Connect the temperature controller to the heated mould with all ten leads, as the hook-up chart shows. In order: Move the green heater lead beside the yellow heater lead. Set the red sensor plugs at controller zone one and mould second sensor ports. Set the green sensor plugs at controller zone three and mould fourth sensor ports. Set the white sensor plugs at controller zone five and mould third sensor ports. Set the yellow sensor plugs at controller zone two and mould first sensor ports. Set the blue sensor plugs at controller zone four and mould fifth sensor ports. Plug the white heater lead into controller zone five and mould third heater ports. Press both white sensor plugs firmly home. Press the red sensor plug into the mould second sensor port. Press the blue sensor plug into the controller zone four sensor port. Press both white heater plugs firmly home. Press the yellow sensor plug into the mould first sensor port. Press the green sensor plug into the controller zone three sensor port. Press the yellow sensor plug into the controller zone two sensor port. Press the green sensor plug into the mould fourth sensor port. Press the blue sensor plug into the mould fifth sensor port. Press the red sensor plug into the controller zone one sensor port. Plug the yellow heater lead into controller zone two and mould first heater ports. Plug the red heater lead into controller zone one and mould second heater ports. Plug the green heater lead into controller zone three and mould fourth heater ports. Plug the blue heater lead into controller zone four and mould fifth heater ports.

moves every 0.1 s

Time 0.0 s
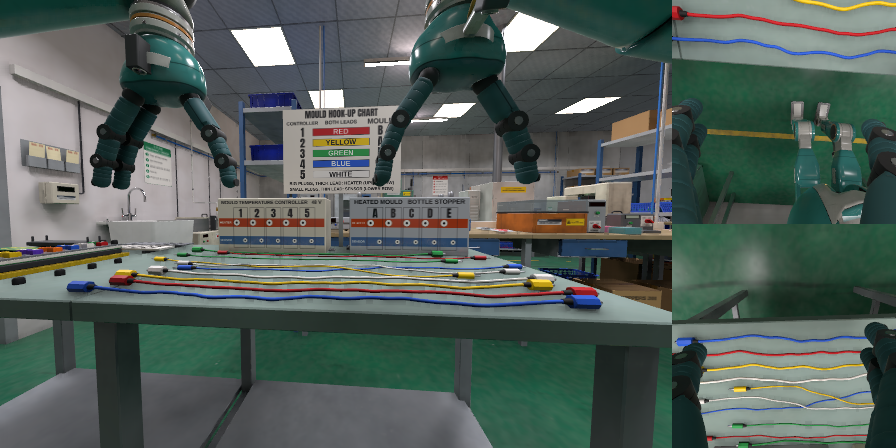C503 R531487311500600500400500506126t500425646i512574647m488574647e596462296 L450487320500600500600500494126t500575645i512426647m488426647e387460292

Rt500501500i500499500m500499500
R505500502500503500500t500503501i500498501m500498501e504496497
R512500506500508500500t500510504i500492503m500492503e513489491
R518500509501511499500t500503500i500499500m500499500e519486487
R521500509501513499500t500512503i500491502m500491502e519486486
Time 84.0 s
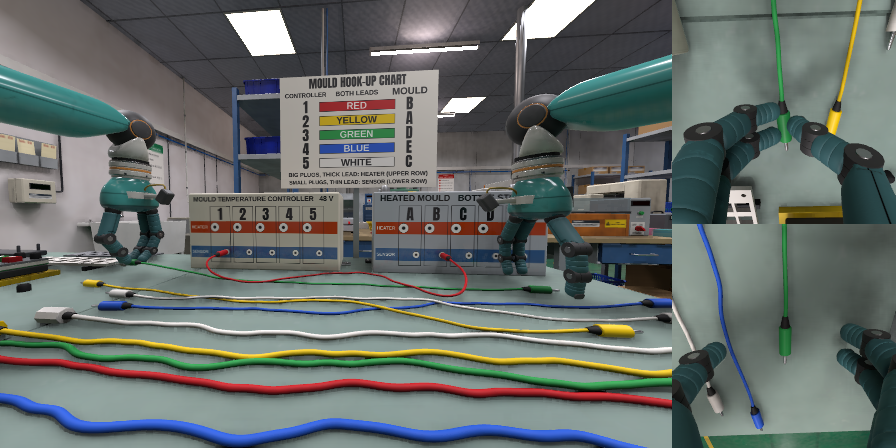C503 R579522338506600499510500600092t500443646i512552647m488551647e620463278 L402519358495600501483500401004t500511645i512489647m488491646e382461286

Rt500507500i500489496m500488494
Rt500508500i500488490m500487488
Rt500509499i500487485m500487486
Rt500509496i500489488m500489490
Rt500509492i500490493m500490495
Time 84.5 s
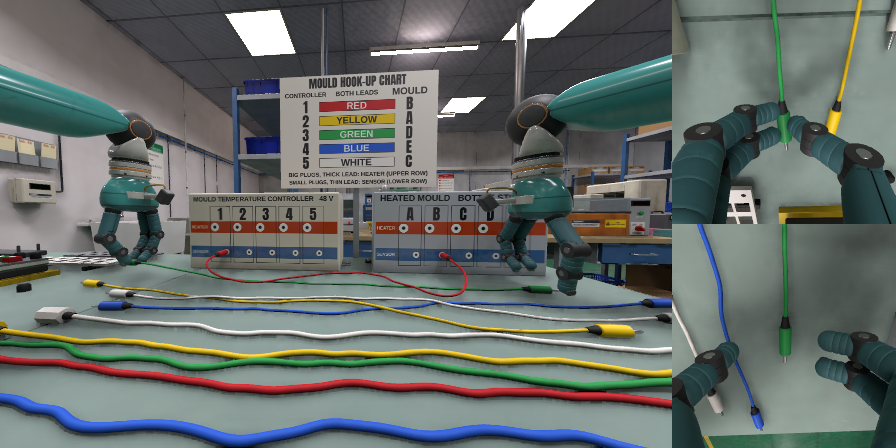C503 R579522338506600499510500600059t500455644i512532633m488530632e620463278 L402519358495600501483500401004t500511645i512489647m488491646e382461286

Rt500509489i500490498m500491499
Rt500512487i500489499m500494499
Rt500510492i500495500m500495500
Rt500508496i500495500m500495500
Rt500506499
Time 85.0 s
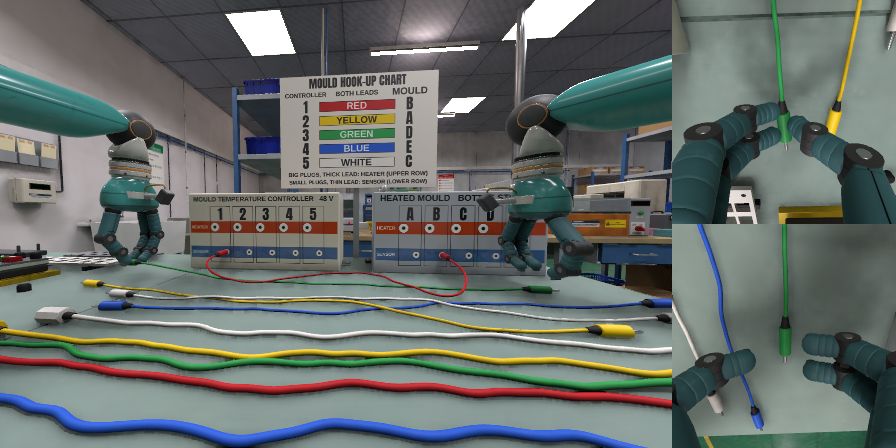C503 R579522338506600499510500600033t500471630i512521631m488521631e620463278 L402519358495600501483500401004t500511645i512489647m488491646e382461286

Rt500505500
Rt500508500
Rt500504499i500498499m500498499
Rt500501500i500500499m500500499
Rt500501499i500499499m500499499
Rt500505498i500497499m500497499
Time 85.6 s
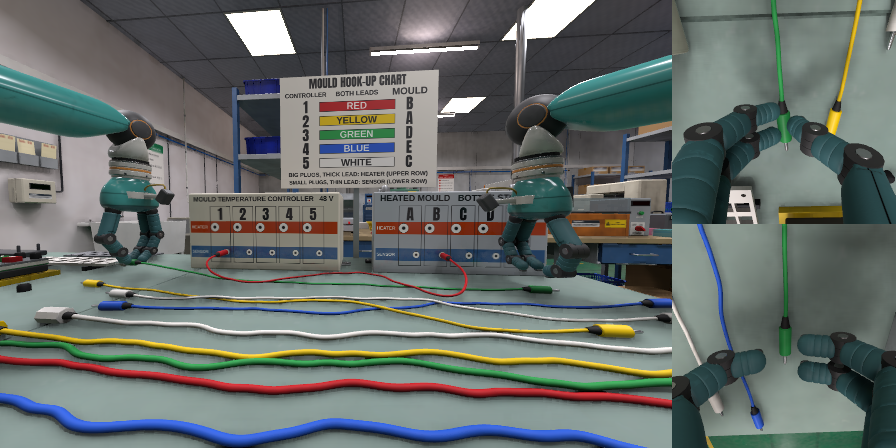C503 R579522338506600499510500600023t500478629i512518630m488518630e620463278 L402519358495600501483500401004t500511645i512489647m488491646e382461286

Rt500501500i500500501m500500501
R500504502t500501501i500501501m500501501 Li500506497m500504499
R499509503500500499500
R499512502
R500511501m500501500
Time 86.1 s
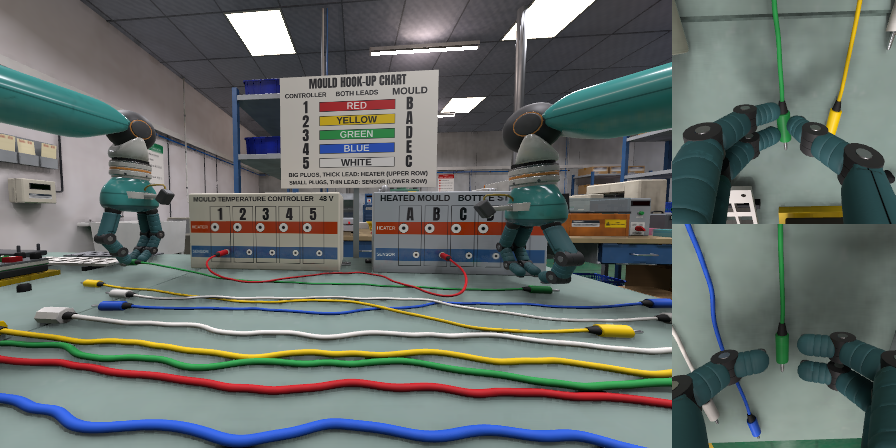C503 R579525338507600499510501600021t500480630i512518630m488518631e619465279 L402519358495600501483500401004t500511645i512489646m488490647e382461286

R501510501
R501510500
R500509500
R500506500
hold
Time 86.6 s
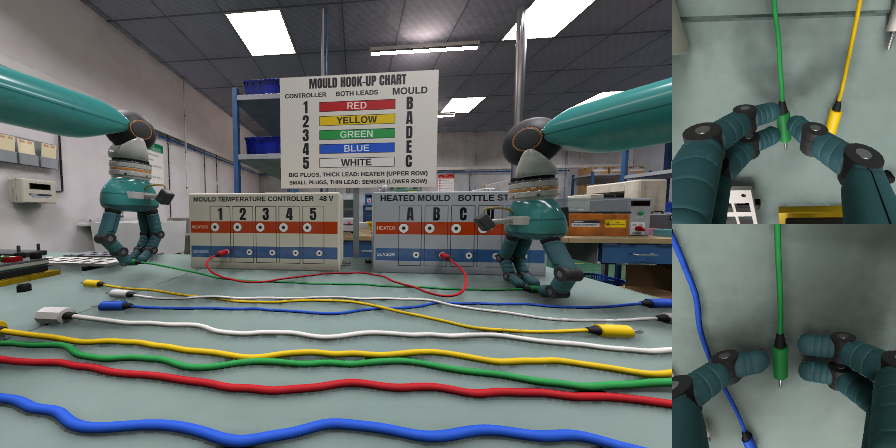C503 R579530339507600499510500600021t500480630i512518630m488518631e619467279 L402519358495600501483500401004t500511645i512489646m488490647e382461286

R500501500
hold
Ri500501501
Rt500502500i500499501m500498500
Rt500505500i500496501m500495500
Rt500505500
Rt500504500i500495500m500495500
Rt500503500i500495500m500495500
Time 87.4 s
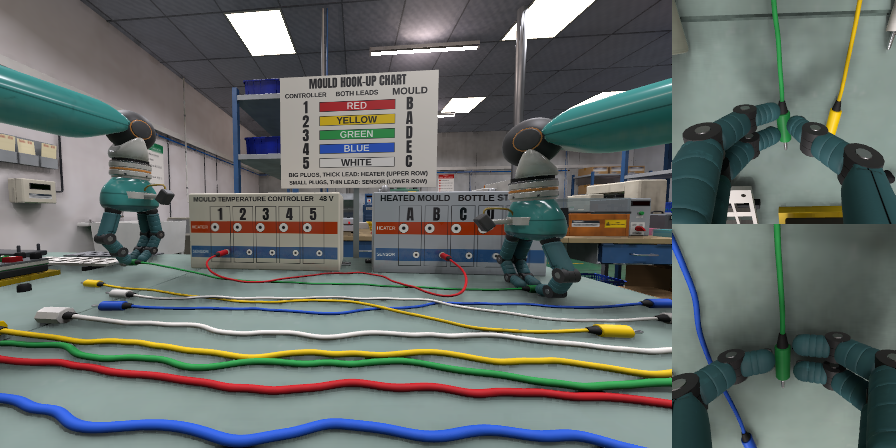C503 R579530339507600499510500600012t500485630i512514630m488514631e619467279 L402519358495600501483500401004t500511645i512489646m488490647e382461287

Rt500503500i500495500m500495500
Rt500498500i500500501m500495500
Rt500500499i500500499m500499499
R500498500t500502498i500499499m500499498
R500494500t500506497i500497499m500498498
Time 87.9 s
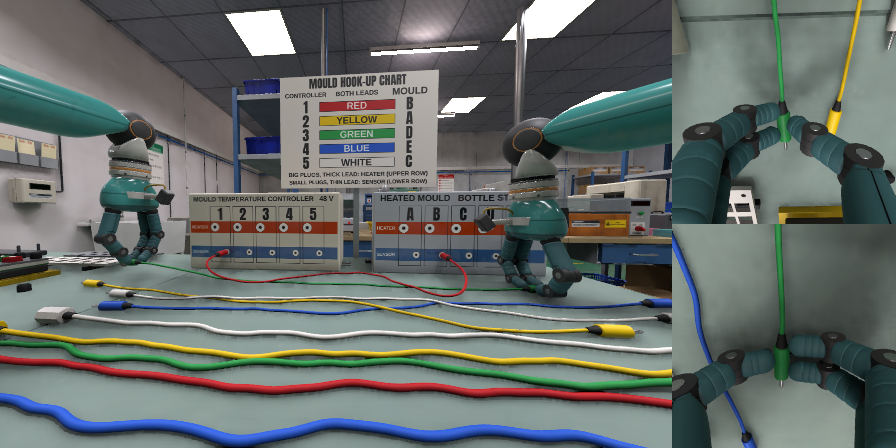C503 R579530339507600499510501600009t500485629i512512630m488510631e619467279 L402519358495600501483500401004t500511645i512489646m488490647e382461286

R500491499t500505497i500497499
R500491498t500505498i500496499m500496499
R500489497e501492498
R500487496t500503499i500497499m500497499
R500490497
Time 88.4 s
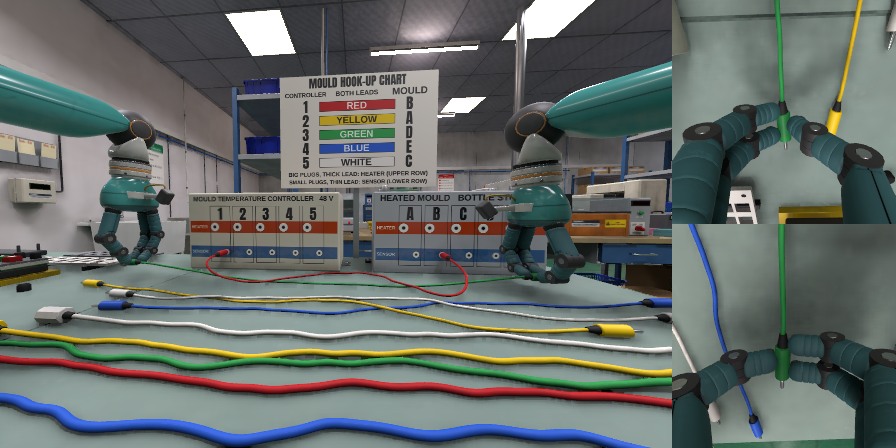C503 R579524337507600499510500600007t500487629i512511631m488510631e620464278 L402519358495600501483500401004t500511645i512489646m488490647e382461286

R500496498
hold
hold
R499494493 L498495493
R498488487 L497490487m500506498
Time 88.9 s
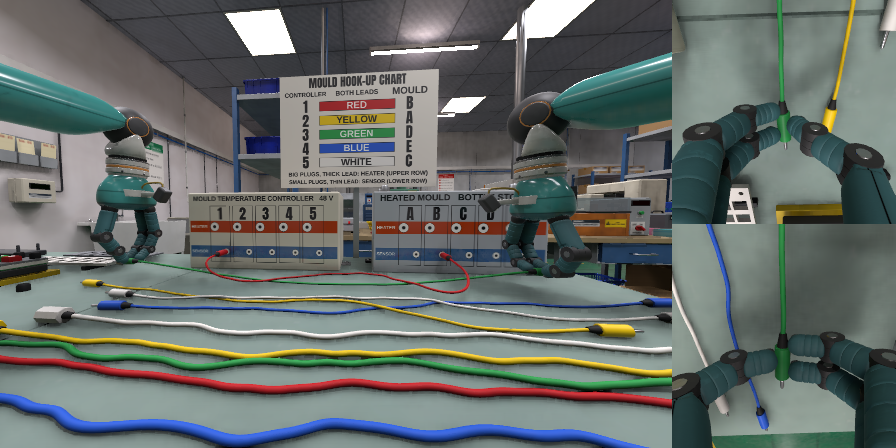C503 R579522335507600499510500600007t500487629i512511631m488510631e620463277 L401518356495600501483500401004t500511645i512489646m488490647e381460285

R498486483 L499487483
R499487482 L500488481
R499488480 L500490479
R498490478 L499490477500501500500e489489481
R498491474500497500500 L498490472500503500500
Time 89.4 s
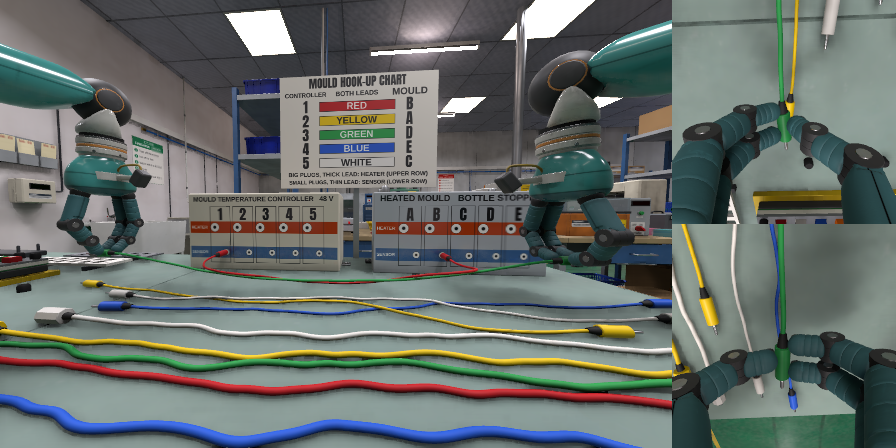C503 R578516324507600500509500600007t500487629i512511631m488510631e624459271 L401512345495600502482501402004t500511645i512489646m488490647e375456277

R498492471500494500500 L498490470500506500500
R499493478499492500500 L499491477499508500500
R500493490499490500500 L501491488499510500500t500492497
R500492500500488500500 L507491498499512500500t500493497i500505498
R500491505500486500500 L514491504499513500500
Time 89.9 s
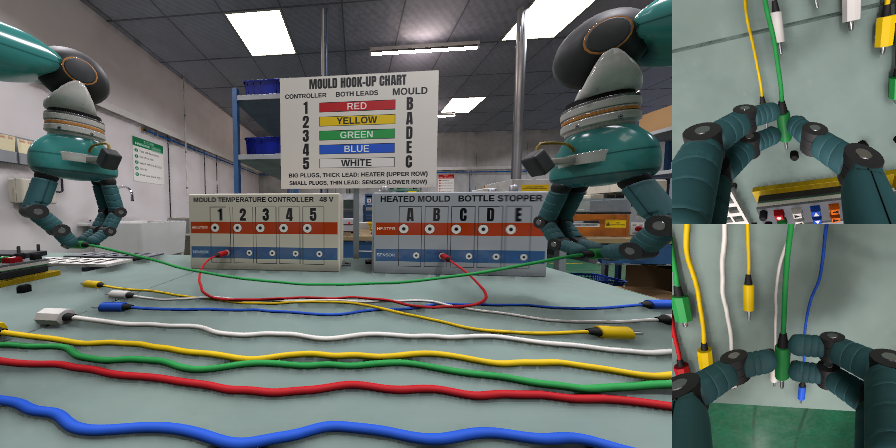C503 R577512317507600501493500600007t500487629i512511631m488510631e628457265 L402508337495600502467500406004t500511645i512489646m488491647e371453269

R501491509499485500500t500502499i500496497 L521490506500515500500
R501491511499484500500 L526490507500516500500
R500492512500483500500 L529491508500516500500
R500493513500483500500 L529493509499516500500
R501496514500483500500 L528497508500517500500
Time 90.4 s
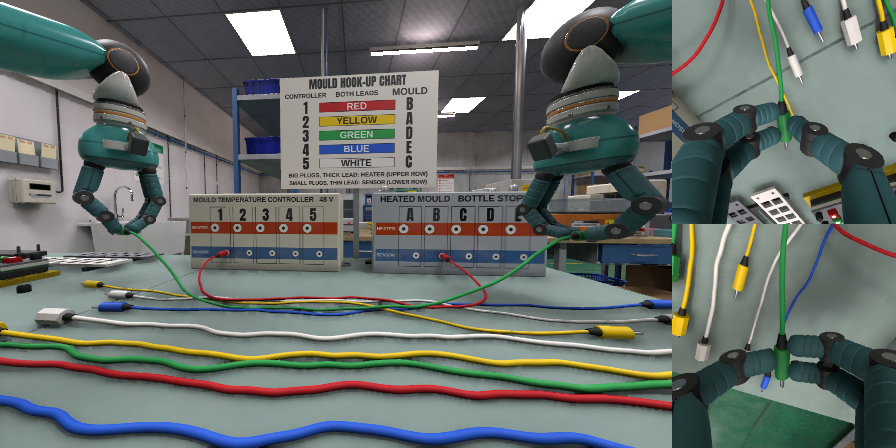C503 R578507323506600502461501592007t500486629i512510629m488510631e626457268 L417503341496600503439500421004t500511645i512489646m488491647e377454278

R500499514500483500500e496499506 L527499507500517499500e512499515
R500500513500483500500t500503499i500497499 L526500508500516499500
R501499512500484500500 L526500509500516500500
R501500513501484500500 L528501509500516500500
R501502513501483500500 L529502509500516500500
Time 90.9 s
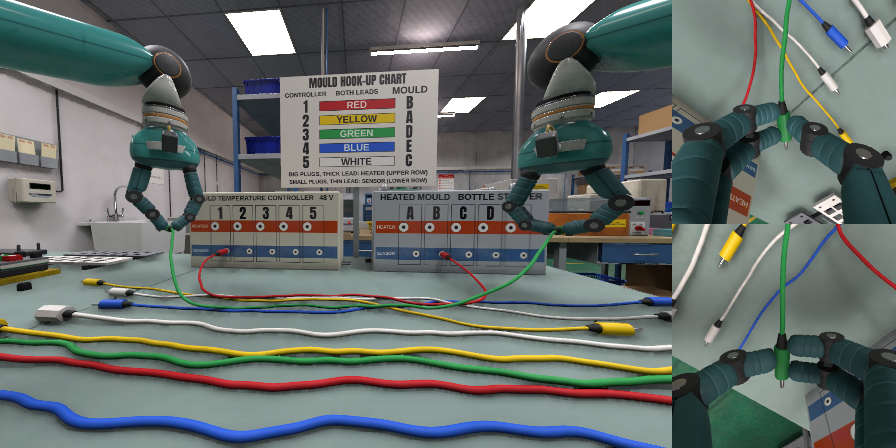C503 R578506331505600504434500575007t500486630i512510630m488510631e623457272 L432502346497600504418500443004t500511645i512489646m488491647e384454287

R501501514500483499500 L529502508500516500500
R501501514500483499500 L528502508500516500500
R501503514500483500500 L527502509500516500500
R502504513500484500500 L526501509501516500500
R501504513500484500500 L525502509501516500500
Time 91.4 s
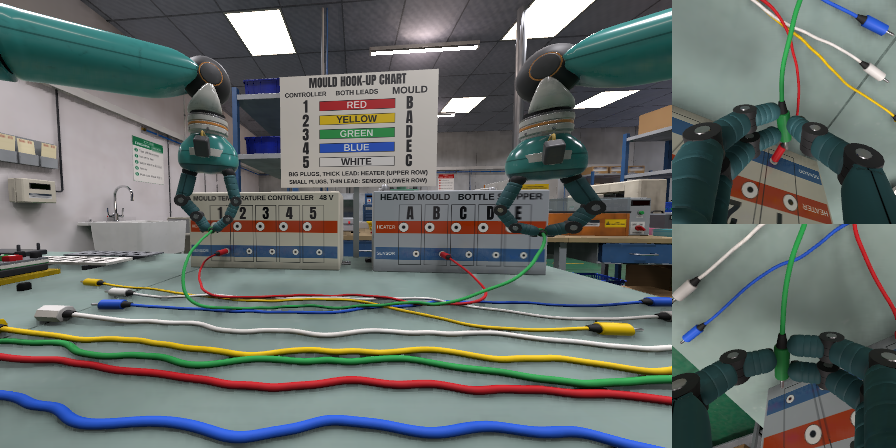C503 R579508338504600505414501551007t500486630i512510630m488510631e621459275 L447503350498600505404500471004t500511645i512489646m488491647e393455296

R500504513500484500500 L523504509500516500500e517500512
R500505513500484500500 L522506508500516500500
R500506512501484500500e496501505 L521507508500516500500
R501511513501483500500e496502505 L520512508500517500500
R501517513500482500500 L520518508500518500500
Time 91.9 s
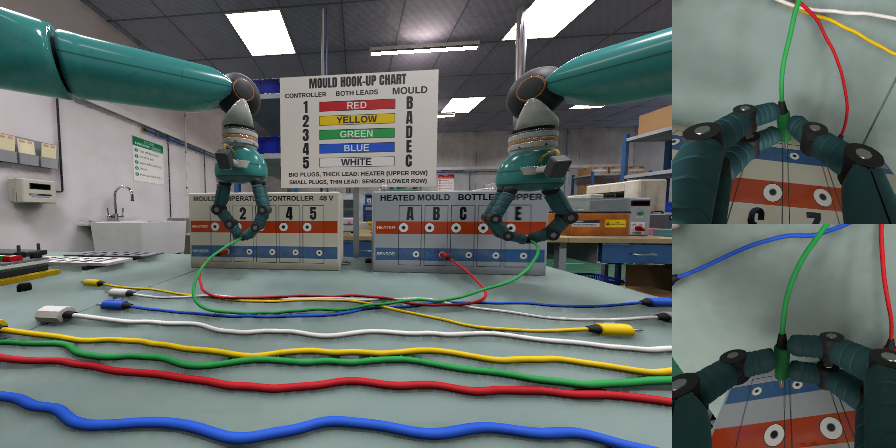C503 R579512345502600507402501522007t500486630i512510630m488510631e619460279 L458508355499600505400499501004t500511645i512489646m488491647e402457303

R500521511500483500500 L517521507500516500500
R499518511500485500500 L515519507500514499500
R500514509500490500500 L510516507500509499500
R501509508500495500500 L505511508501505500500
R501506507 L501506509
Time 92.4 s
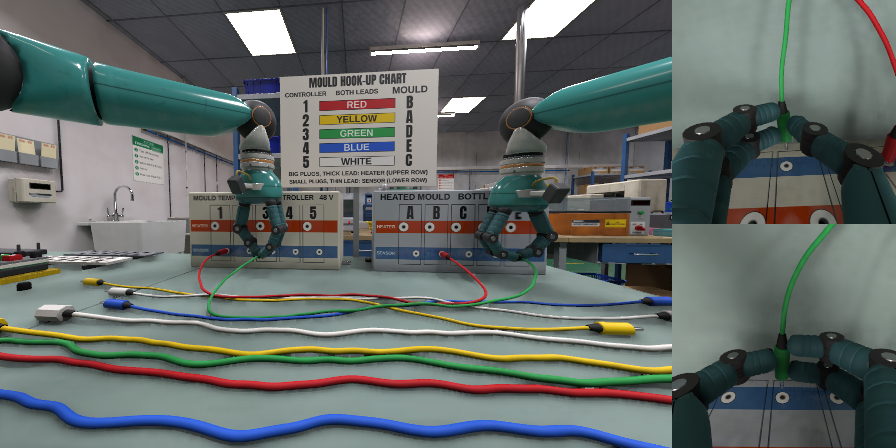C503 R579520350501600506400501502007t500486630i512510630m488510631e616465282 L464516359501600505402499520004t500511645i512489646m488491647e408462306

R500505507 L500503508
R500503507 L500502507500500500500
R501502506 L500501507
R501501505 L500500506
R500500504 L501500505
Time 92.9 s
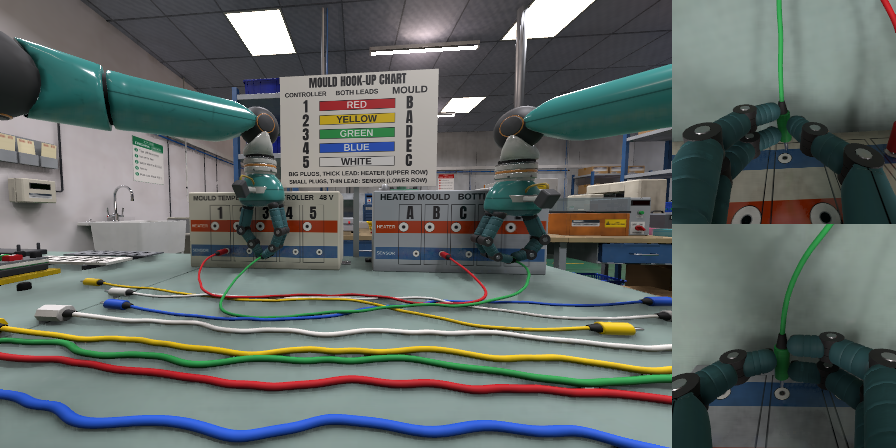C503 R579521354501600506400501503007t500486630i512510630m488510631e614466284 L464517363501600505402500520004t500511645i512489646m488491647e410463307

R500500503 L500500503
R500500501
hold
L500500500
hold
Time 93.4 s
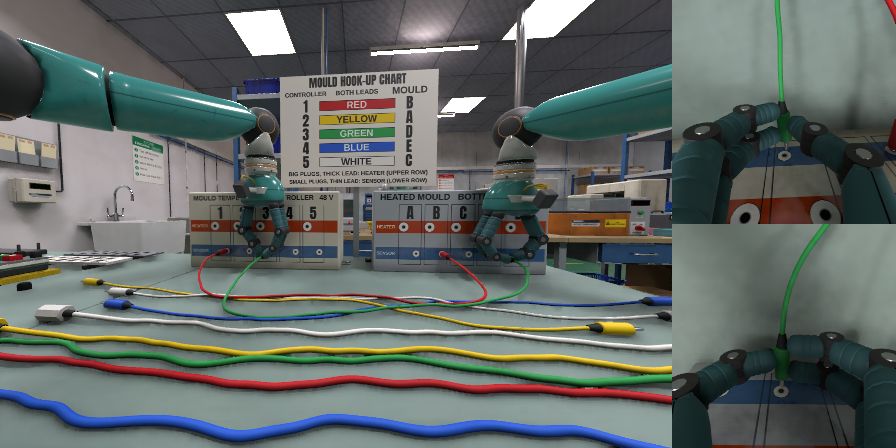C503 R579521354501600506400501503007t500486630i512510630m488510631e614466284 L464517363501600505402499520004t500511645i512489646m488491647e411463308

R501499501500501500500 L501500502499502500500
R501499501500502500500 L502499503499503500500
R500499502 L502499503
L501500503
R500500502 L501500503
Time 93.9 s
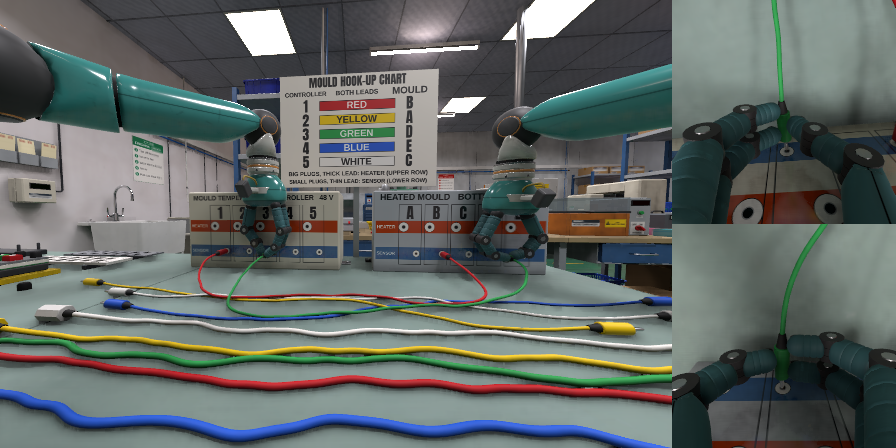C503 R579521355501600506400501504007t500486630i512510630m488510631e613466285 L464517365501600504403500523004t500511645i512489646m488491647e413463308

R500500503 L501499503
R500500504 L501499504
R500501504 L500500505t500492496i500506498m500507497
Lt500495498i500503499m500504498
hold
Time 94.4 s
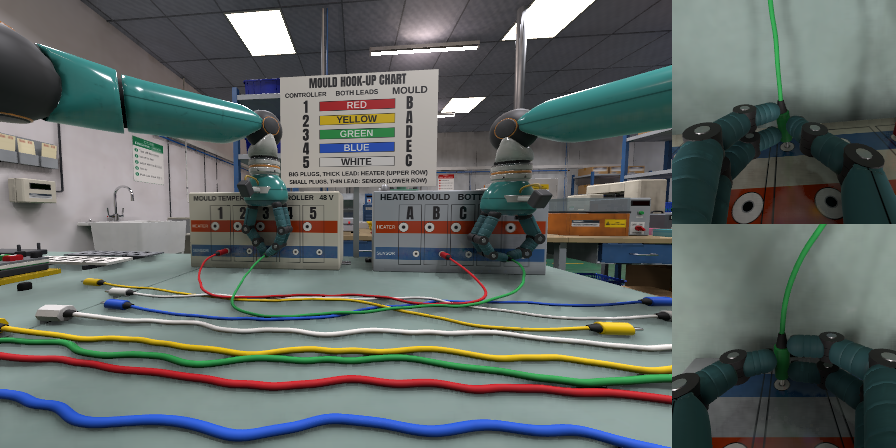C503 R579521356501600506400501504007t500486630i512510630m488510631e612466286 L465516366501600504403500523004t500511645i512488646m488491647e414463309

Rt500504498m500497498 Lt500496498
hold
Rt500505497
Ri500496498
Rt500506497i500495498m500495498
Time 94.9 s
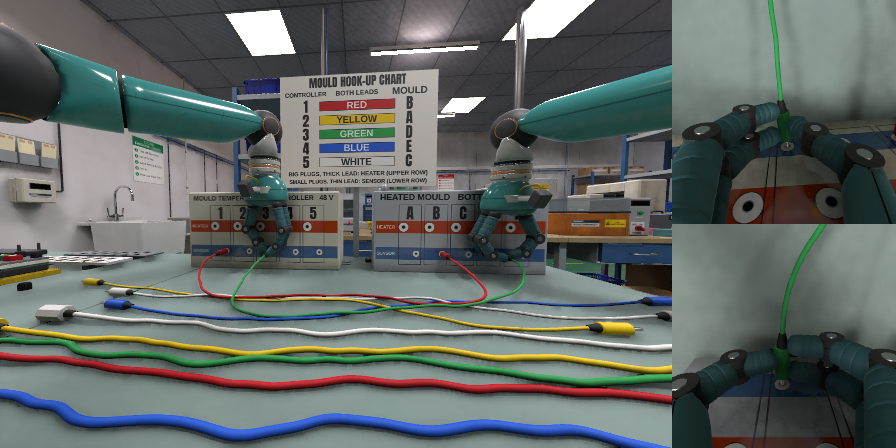C503 R579521356501600507400501504007t500487629i512510630m488510630e612466286 L465516366501600504403500523004t500511645i512488646m488491647e414463309

R501500502t500507496i500494497m500494497 L500501502
R501500503 L501501503
R501501504t500507496 L501501505
R501501505i500494497 L500501505i500504499
R501500505 L500501505
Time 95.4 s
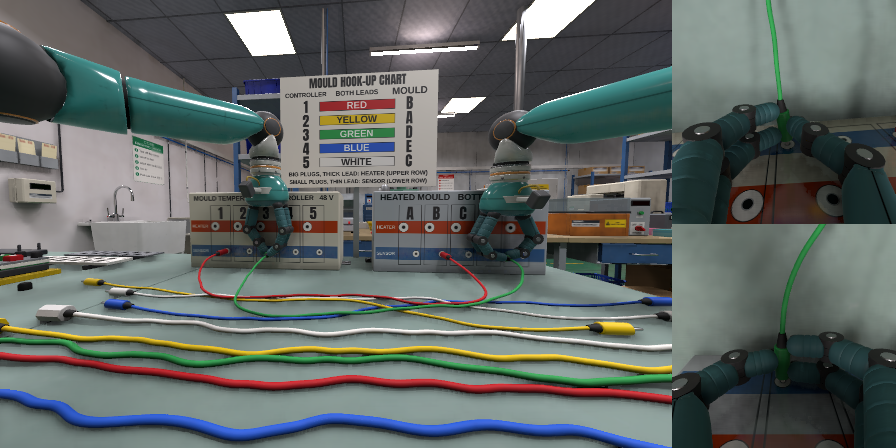C503 R580521357501600506400501504006t500487629i512510630m488510630e612467287 L465517367501600504403500523004t500511645i512488646m488491646e415464309

R501500505 L500501505
R501500505 L500501505
L501502504
R500500504
L500502503
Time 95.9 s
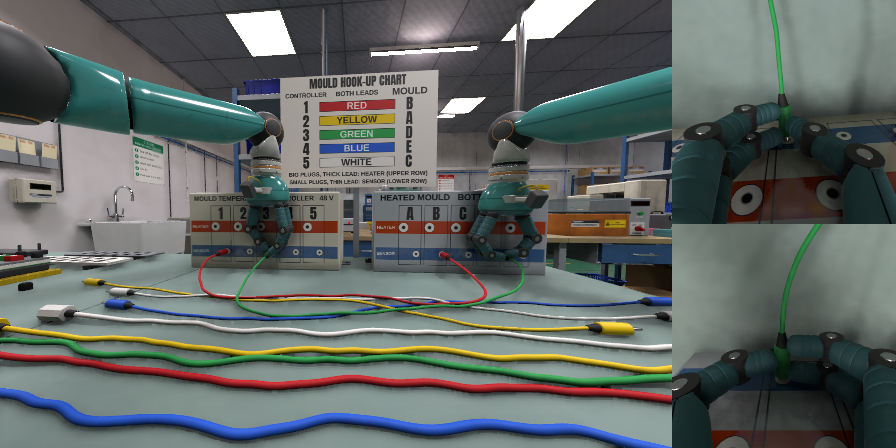C503 R580521358501600506400501504006t500487629i512510630m488510630e611467287 L465516368501600505403500523002t500510644i512489646m488492646e416464310

hold
R501500504
hold
Lt500498500m500501500
L500502501t500499500i500501500
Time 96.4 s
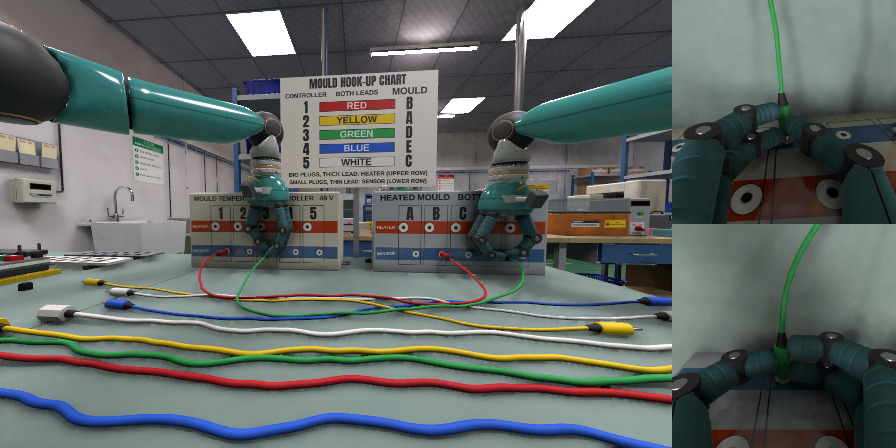C503 R580521358501600506400501504006t500487629i512510630m488510630e611467287 L465516368501600505403500523002t500510645i512489646m488492646e416464310

L501502500t500501500i500499500m500499500
L501503499500498500500t500502500i500498500m500498500
L500505498501496500500t500504500i500496500m500496500
L499507497502495500500t500505500i500495500m500495500
L499507497502495500500
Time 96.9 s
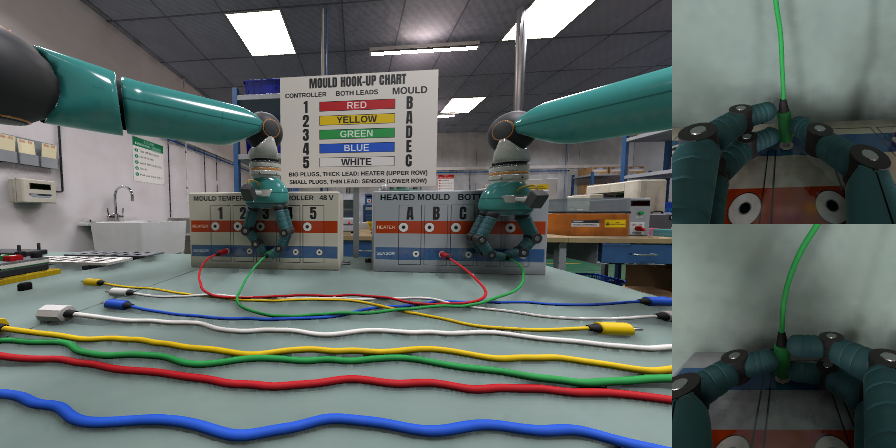C503 R580521358501600506400501504006t500487629i512510630m488510630e611467287 L465518367500600508401499517011t500515645i512485646m488488646e414464309

L499504498t500503500i500498500m500497500
Lt500501500
Lt500499500
Lt500498501i500504500m500502501
L500501501500499500500t500497501m500503501
Lt500496500i500505500m500504500
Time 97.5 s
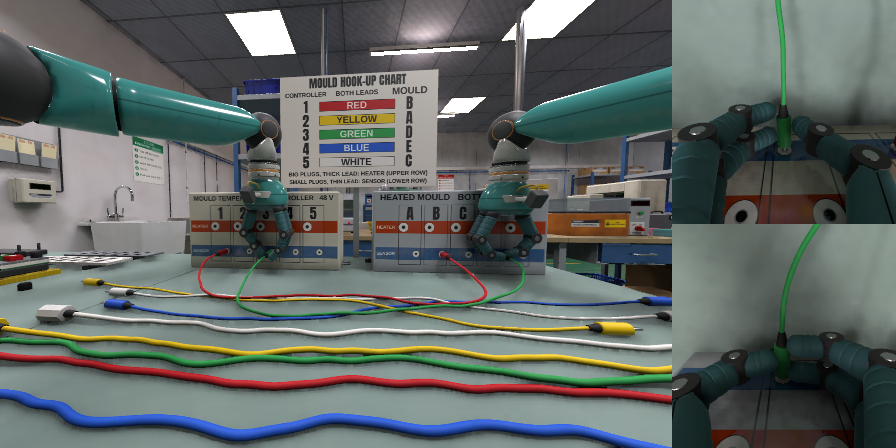C503 R580521358501600506400501504006t500487629i512510630m488510630e611467287 L465518367500600508401499515011t500515645i512486646m488487647e412464308

Lt500495500i500505500m500505500
Lt500500499i500505500m500500499
Lt500496498i500503498m500504498
Lt500488494i500508496m500510496
Lt500480491i500513494m500515494
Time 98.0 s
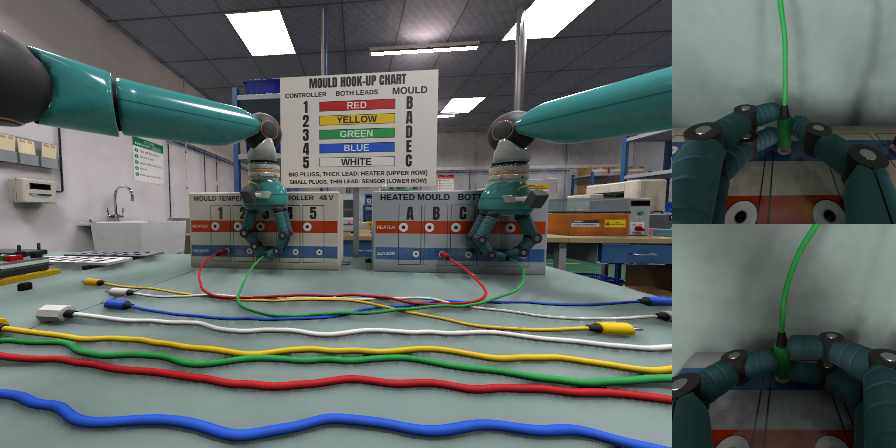C503 R580521358501600506400501504006t500487629i512510630m488510630e611467287 L465518366500600508401499515006t500513645i512489646m488489646e412464308

Lt500479490i500514494m500516493
Lm500516493
hold
hold
L500501502
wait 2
Rt500508496i500492496m500493496 L500500503
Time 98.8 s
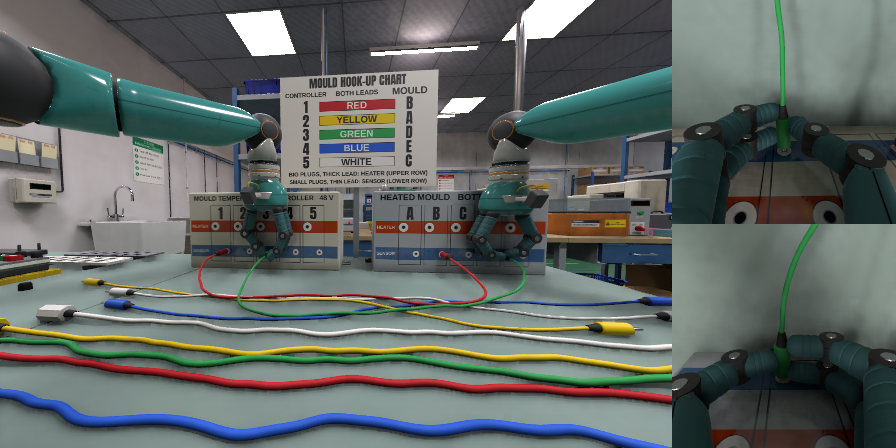C503 R580521358501600506400501504006t500487629i512510630m488510630e611467287 L465519367500600508401499515005t500511645i512489646m488489646e413464309

Rt500510495i500490495m500491495 L500500504t500482491
R500500504 L500500506
L500500506
R500501504t500510494m500491495 L500500506
L500500506t500483492m500515493
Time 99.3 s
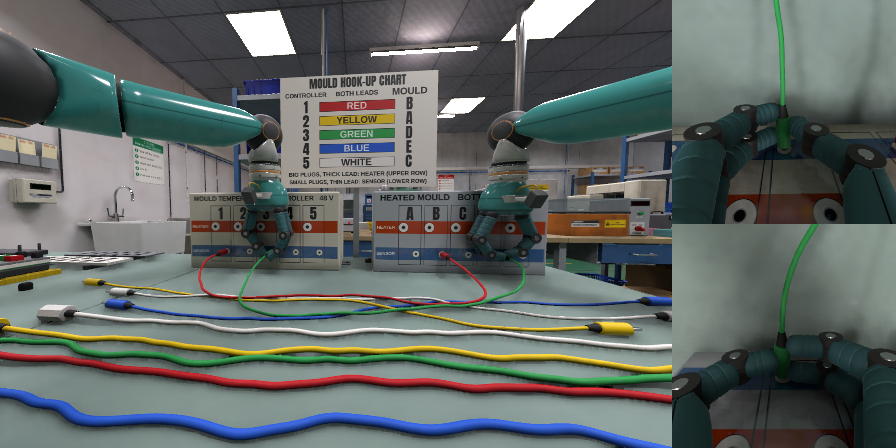C503 R580521358501600506400501504005t500487629i512510630m488509630e611467287 L465519367500600508401499515005t500511645i512489646m488489646e413465309

L500500506
hold
hold
R500501503 L500500504
R500501502 L500500502
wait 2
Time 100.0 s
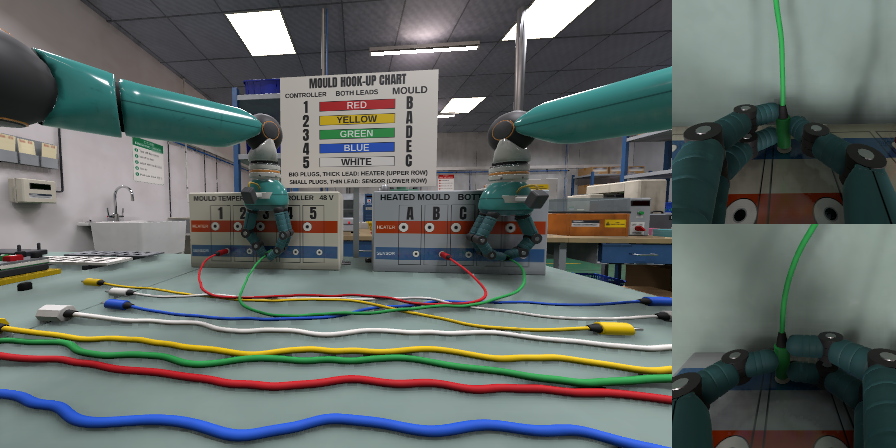C503 R580521358501600507400501504005t500487629i512510630m488509630e611467287 L465519367500600508401499515005t500511645i512489646m488489646e413465309

hold
R500500502
Rt500507496i500492496m500493496 Lt500488495i500510496m500511496
Rt500505498i500494497m500495498 Lt500491496i500507497m500508497
R500501501t500504498i500495497m500496498 L500500502t500494498i500505498m500506498
Rt500503499i500496498m500497499 Lt500495498i500504498m500505498
R500501499t500503499i500497498 L500501500t500496499i500503499e499496499
R500500498t500502499m500498499 L499501499t500497499m500504499
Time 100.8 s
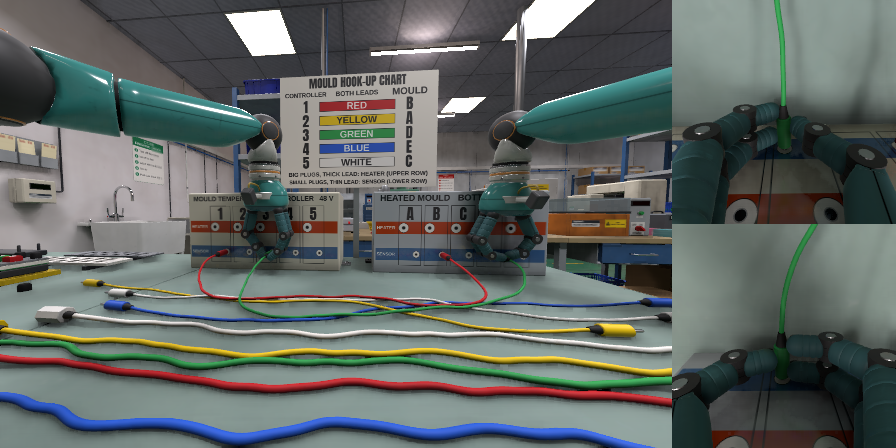C503 R580521357501600507400501504006t500486630i512510630m488509631e612467286 L465519367500600508401499515007t500513645i512489646m488489647e413465308

Ri500497499 L499501498i500502499m500503499
Ri500498499 Lt500497499
Rt500502499m500498499 Lt500498499i500501500
Lm500503499
Rm500499499
Rt500501500i500499500m500499500 Lt500499500i500501500m500501500
Rt500501500i500499500m500499500 Lt500500501i500500499m500501500
Rt500498500i500502500m500501500 Lt500502500i500498500m500498500
Rt500497500i500503500m500503500 L500500500t500503500i500497500m500497500
Rt500496500i500504500m500504500 Lt500504499i500495500m500496499
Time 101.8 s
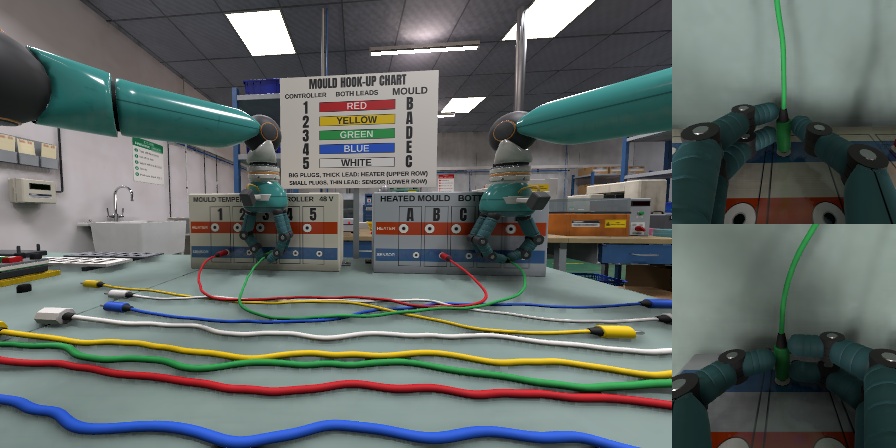C503 R579522357501600506400501504010t500484631i512512630m488511631e612467286 L464520366500600508401499515011t500515646i512487646m488487647e412464308

Rt500495500i500506500m500507500 Lt500504500m500496500
Rt500498499 Li500497500
Lm500498500
hold
hold
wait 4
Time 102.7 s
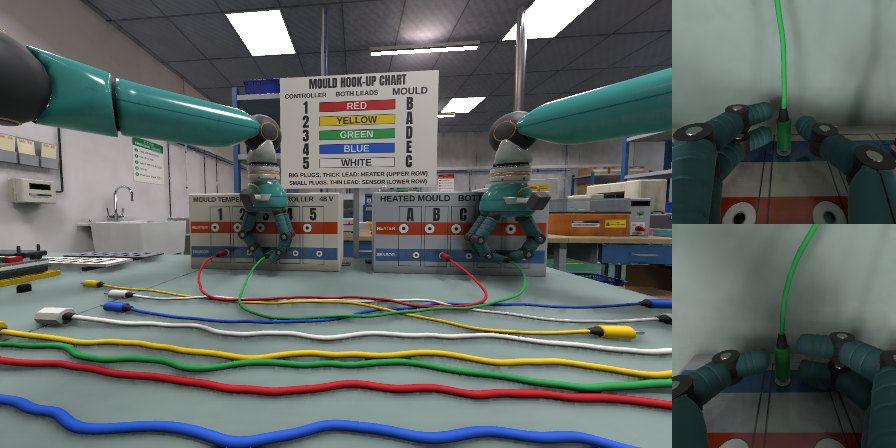C503 R580522357501600506400501504020t500481630i512517631m488518631e612467286 L464520366500600508401499515018t500518646i512483646m488483647e412464308

L500499499
hold
hold
hold
R501496499 L500496499
R501491498 L500491498
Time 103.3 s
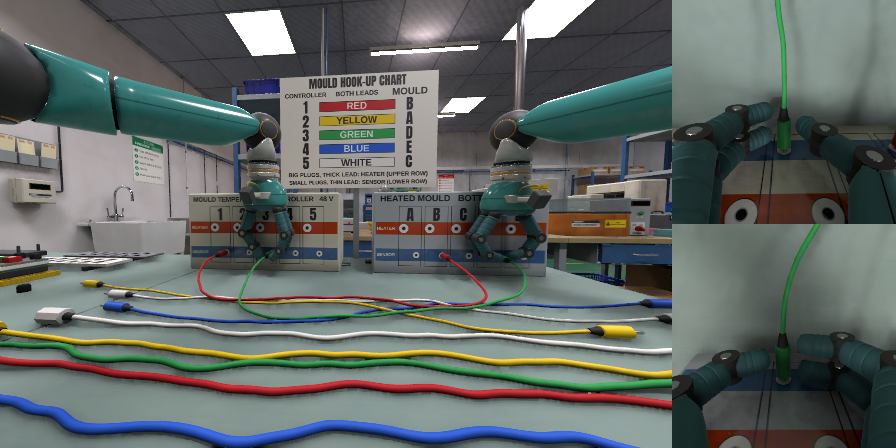C503 R580521357501600506400501504020t500481630i512517631m488518631e612467286 L465518366500600508401499515018t500518646i512483646m488483647e412464308

R500487495 L500487496
R499485492 L499486493
R499484488 L499486489
R499483484 L500487485
R499484481 L500489482
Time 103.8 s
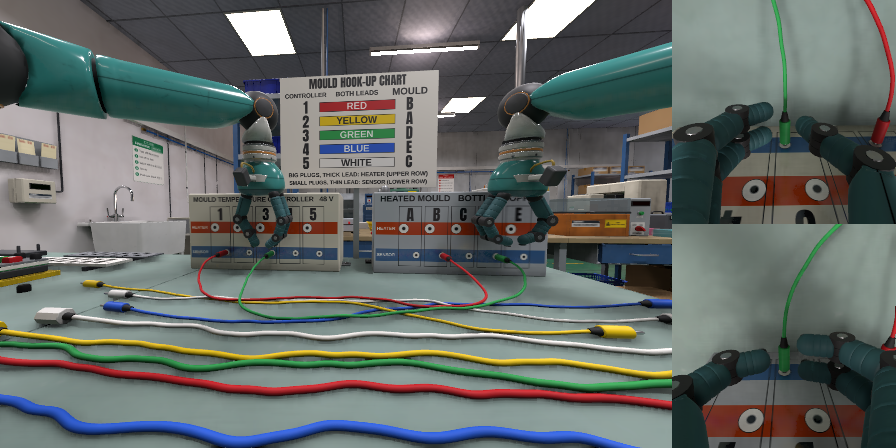C503 R579512350501600507400501504020t500481630i512517631m488518631e615463283 L464511360500600509401499515018t500518646i512483646m488483647e409461306

R499486482 L499491482
R499492490 L499495489
R499497497 L499499496
hold
hold
